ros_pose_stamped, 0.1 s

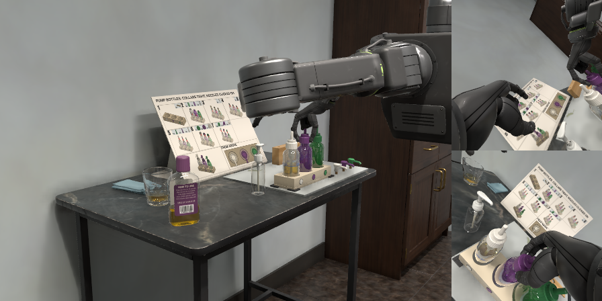R 441 -58 143, 0 3 -100, 99 14 0, 25, tips 11 19 104, 21 56 105, 6 58 105, -9 36 47, -18 35 43. L 474 140 222, 48 -43 -77, -57 52 -64, 25, tips 6 -21 104, 17 -79 105, 5 -37 53, -9 -36 47, -18 -35 42. Base. Camera -310 1153 397, 65 -73 -20, -75 -66 -1
right_pose: {position: {x: 0.4408, y: -0.0580, z: 0.1433}, orientation: {x: -0.654, y: -0.756, z: -0.009, w: 0.010}}
right_gripper: {position: 0.0253}
right_thumb: {thumb_x: 0.0110, thumb_y: 0.0194, thumb_z: 0.1041}
right_index: {index_x: 0.0208, index_y: 0.0564, index_z: 0.1052}
right_middle: {middle_x: 0.0056, middle_y: 0.0581, middle_z: 0.1046}
right_ring: {ring_x: -0.0086, ring_y: 0.0362, ring_z: 0.0474}
right_little: {little_x: -0.0184, little_y: 0.0354, little_z: 0.0426}
left_pose: {position: {x: 0.4740, y: 0.1399, z: 0.2222}, orientation: {x: -0.381, y: 0.859, z: -0.311, w: 0.140}}
left_gripper: {position: 0.0245}
left_thumb: {thumb_x: 0.0059, thumb_y: -0.0208, thumb_z: 0.1041}
left_index: {index_x: 0.0174, index_y: -0.0785, index_z: 0.1048}
left_middle: {middle_x: 0.0050, middle_y: -0.0374, middle_z: 0.0526}
left_ring: {ring_x: -0.0087, ring_y: -0.0360, ring_z: 0.0471}
left_little: {little_x: -0.0175, little_y: -0.0350, little_z: 0.0424}
base: {forward: 0.0000, left: 0.0000, turn_left: 0.000}

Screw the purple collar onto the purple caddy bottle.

right_pose: {position: {x: 0.4406, y: -0.0547, z: 0.1427}, orientation: {x: -0.798, y: -0.603, z: -0.011, w: 0.008}}
right_gripper: {position: 0.0104}
right_thumb: {thumb_x: 0.0160, thumb_y: 0.0394, thumb_z: 0.0981}
right_index: {index_x: 0.0188, index_y: 0.0458, index_z: 0.1024}
right_middle: {middle_x: 0.0049, middle_y: 0.0473, middle_z: 0.1017}
right_ring: {ring_x: -0.0090, ring_y: 0.0357, ring_z: 0.0471}
right_little: {little_x: -0.0179, little_y: 0.0346, little_z: 0.0431}
left_pose: {position: {x: 0.4745, y: 0.1402, z: 0.2220}, orientation: {x: -0.381, y: 0.859, z: -0.312, w: 0.140}}
left_gripper: {position: 0.0246}
left_thumb: {thumb_x: 0.0060, thumb_y: -0.0209, thumb_z: 0.1041}
left_index: {index_x: 0.0174, index_y: -0.0784, index_z: 0.1048}
left_middle: {middle_x: 0.0050, middle_y: -0.0374, middle_z: 0.0525}
left_ring: {ring_x: -0.0090, ring_y: -0.0352, ring_z: 0.0468}
left_little: {little_x: -0.0179, little_y: -0.0350, little_z: 0.0424}
base: {forward: -0.0001, left: 0.0001, turn_left: 0.000}
